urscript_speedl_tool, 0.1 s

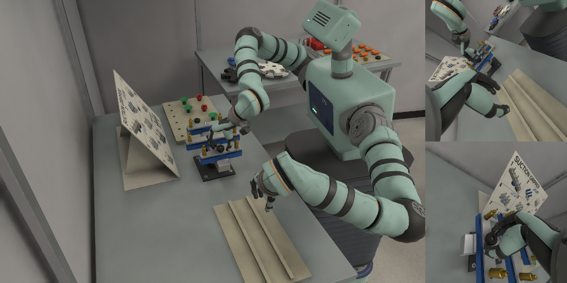R 7 624 835, 0 100 0, -93 0 37, 33, tips 12 16 105, 18 62 106, 4 62 105. L 110 611 584, -1 100 0, 31 0 -95, 36, tips 13 -15 104, 18 -64 105, 3 -63 105. Base. Camera 750, -2 58 81, 100 3 0

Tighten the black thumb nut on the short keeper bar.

speedl(in_tool([-0.003, -0.001, 0.004, 0.01, -0.01, -0.79]), a=5) # right
rq_move(152) # right
set_thumb([0.000, 0.000, 0.000]) # right
set_index([0.000, 0.000, 0.000]) # right
set_middle([0.000, 0.000, 0.000]) # right
speedl(in_tool([0.000, 0.000, 0.000, 0.00, 0.00, 0.00]), a=5) # left
rq_move(141) # left
set_thumb([0.000, 0.000, 0.000]) # left
set_index([0.000, 0.000, 0.000]) # left
set_middle([0.000, 0.000, 0.000]) # left
set_base([0.000, 0.000, 0.00])
